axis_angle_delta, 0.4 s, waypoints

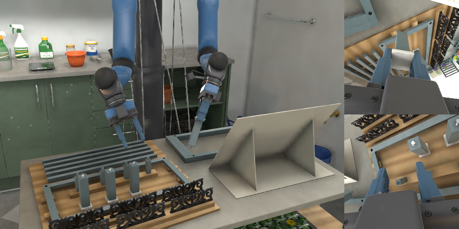R 536 -410 1018, 57 15 -81, -19 -93 -31, 48. L 522 -135 1035, 22 -50 -84, 79 -41 45, 33. Base. Camera 1412 -826 1492, -78 50 -37, 53 85 2

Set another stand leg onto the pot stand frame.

right position: 3.7 -2.6 -5.0; rotation: -0.95 -0.16 0.28 19.7
left position: -0.8 0.2 -1.9; rotation: 0.79 0.48 0.39 26.9; gripper: 0.0
base: 0.0 0.0 0.0
